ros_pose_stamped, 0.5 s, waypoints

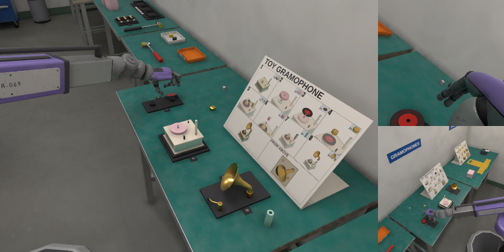R 737 332 69, 33 6 -94, 94 2 33, 61, tips 15 11 122, 24 88 123, 6 87 123, -9 31 78, -18 32 70. Base. Camera 375 -658 692, 33 71 -62, 91 -42 -1
pose: {position: {x: 0.7369, y: 0.3325, z: 0.0689}, orientation: {x: 0.685, y: 0.708, z: 0.138, w: 0.100}}
gripper: {position: 0.0613}
thumb: {thumb_x: 0.0152, thumb_y: 0.0109, thumb_z: 0.1221}
index: {index_x: 0.0238, index_y: 0.0876, index_z: 0.1230}
middle: {middle_x: 0.0061, middle_y: 0.0868, middle_z: 0.1229}
ring: {ring_x: -0.0088, ring_y: 0.0311, ring_z: 0.0780}
little: {little_x: -0.0180, little_y: 0.0322, little_z: 0.0697}
base: {forward: 0.0000, left: 0.0000, turn_left: 0.000}

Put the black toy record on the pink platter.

pose: {position: {x: 0.7538, y: 0.3721, z: 0.0538}, orientation: {x: 0.786, y: 0.599, z: -0.061, w: 0.138}}
gripper: {position: 0.0631}
thumb: {thumb_x: 0.0151, thumb_y: 0.0088, thumb_z: 0.1219}
index: {index_x: 0.0237, index_y: 0.0866, index_z: 0.1224}
middle: {middle_x: 0.0061, middle_y: 0.0870, middle_z: 0.1230}
ring: {ring_x: -0.0086, ring_y: 0.0309, ring_z: 0.0783}
little: {little_x: -0.0181, little_y: 0.0329, little_z: 0.0703}
base: {forward: -0.0002, left: 0.0001, turn_left: 0.000}
